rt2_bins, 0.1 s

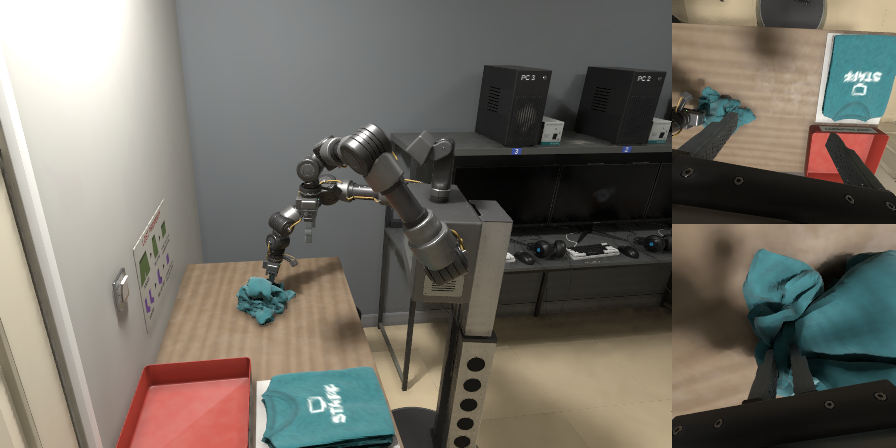R 655 -279 51, 18 0 -98, 0 100 0, 17. L 455 47 449, 0 0 -100, 0 100 0, 110. Base. Camera 332 1342 1025, 3 -92 -39, -100 -4 2

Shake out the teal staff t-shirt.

0 128 128 128 128 128 128 232 128 128 128 128 128 128 0 128 128 128
